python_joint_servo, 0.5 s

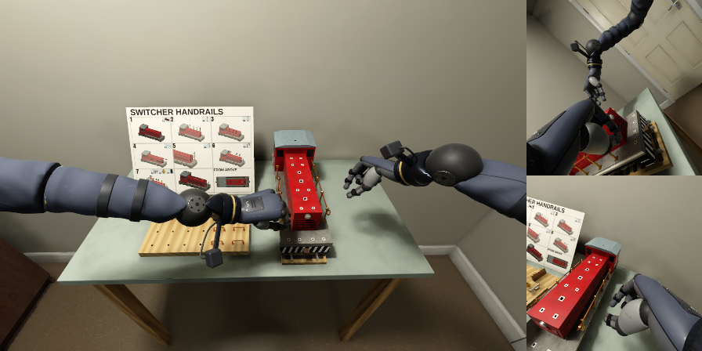R joints 71 71 -70 118 -110 51 -122, 535 -231 977, 5 42 -91, 100 0 5, 4, tips 15 32 125, 16 60 125, 6 43 74, -10 40 66, -21 39 59. L joints 98 35 -119 115 -37 -5 115, 457 -59 932, 22 -47 -85, -10 86 -50, 0, tips 15 -42 124, 17 -51 125, 6 -45 62, -10 -43 56, -22 -42 51. Torso joints 652. Base. Camera 135 -2 1372, 76 -2 -65, -2 -100 0
right.servo_j([1.242, 1.243, -1.223, 2.051, -1.925, 0.887, -2.126])
right.gripper.move(0.004)
right.move_thumb(0.015, 0.032, 0.125)
right.move_index(0.016, 0.060, 0.125)
right.move_middle(0.006, 0.043, 0.074)
right.move_ring(-0.010, 0.040, 0.066)
right.move_little(-0.021, 0.039, 0.059)
left.servo_j([1.706, 0.605, -2.077, 2.008, -0.647, -0.083, 2.011])
left.gripper.move(0.000)
left.move_thumb(0.015, -0.042, 0.124)
left.move_index(0.017, -0.051, 0.125)
left.move_middle(0.006, -0.045, 0.062)
left.move_ring(-0.010, -0.043, 0.056)
left.move_little(-0.022, -0.042, 0.051)
torso.move(0.652)
base.move(0.000, 0.000, 0.000)

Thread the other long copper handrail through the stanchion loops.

right.servo_j([1.242, 1.242, -1.223, 2.050, -1.925, 0.887, -2.127])
right.move_thumb(0.015, 0.032, 0.124)
right.move_index(0.015, 0.060, 0.125)
right.move_middle(0.006, 0.044, 0.074)
right.move_ring(-0.010, 0.040, 0.067)
left.servo_j([1.668, 0.612, -2.025, 1.955, -0.654, -0.015, 2.004])
left.move_thumb(0.016, -0.051, 0.120)
left.move_index(0.019, -0.043, 0.122)
left.move_ring(-0.011, -0.043, 0.056)
